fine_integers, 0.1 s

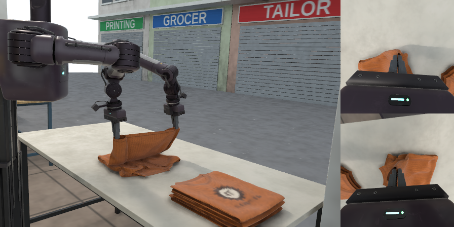R 332 123 179, 9 7 -99, -58 81 0, 3. L 626 335 178, 16 12 -98, 58 -81 0, 2. Base. Camera 392 -1211 524, 13 98 -18, 99 -12 5
33186,12310,17892,-9241,28913,547,307,62602,33496,17813,-29168,-9362,-2934,216,0,0,0

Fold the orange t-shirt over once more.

33229,12167,17889,-9242,28910,535,0,62659,33354,17822,-29166,-9371,-2941,0,-690,1015,-4
